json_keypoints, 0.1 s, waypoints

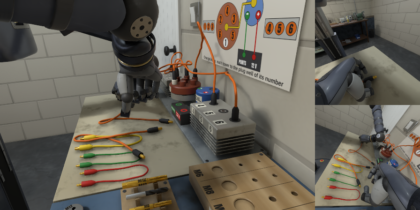R 391 -307 145, -16 6 -98, 34 94 0, 12, tips 17 28 106, 17 66 108, 7 43 74, -10 40 66, -21 39 60. L 404 156 21, 6 49 -87, 98 -17 -3, 11, tips 17 -28 106, 18 -66 108, 6 -43 74, -10 -40 66, -21 -39 60. Base. Camera 372 -721 321, 18 91 -37, 98 -21 -6
{"right": {"points": [411.1, -314.6, 263.0, 385.9, -322.4, 144.8, 396.8, -292.5, 144.8], "thumb": [17.0, 27.9, 106.3], "index": [17.3, 66.0, 107.8], "middle": [6.5, 43.4, 74.2], "ring": [-9.8, 39.7, 66.4], "little": [-21.0, 39.1, 59.6]}, "left": {"points": [397.8, 97.4, 125.6, 419.8, 153.0, 20.3, 389.0, 158.4, 21.4], "thumb": [17.3, -28.0, 106.3], "index": [17.7, -65.7, 107.7], "middle": [6.4, -43.1, 74.0], "ring": [-10.2, -40.0, 66.1], "little": [-21.4, -38.9, 59.6]}, "base": [0.0, 0.0, 0.000]}

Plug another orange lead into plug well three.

{"right": {"points": [410.6, -314.9, 263.5, 386.5, -323.1, 145.2, 397.3, -293.2, 145.1], "thumb": [17.4, 27.3, 106.7], "index": [17.0, 65.7, 107.7], "middle": [6.5, 43.0, 73.3], "ring": [-9.9, 40.4, 66.8], "little": [-20.8, 39.0, 59.7]}, "left": {"points": [397.3, 101.4, 107.4, 418.9, 157.5, 2.4, 387.7, 162.5, 3.4], "thumb": [17.3, -27.5, 106.6], "index": [17.6, -65.8, 107.7], "middle": [6.4, -43.1, 74.1], "little": [-21.1, -38.9, 59.7]}}
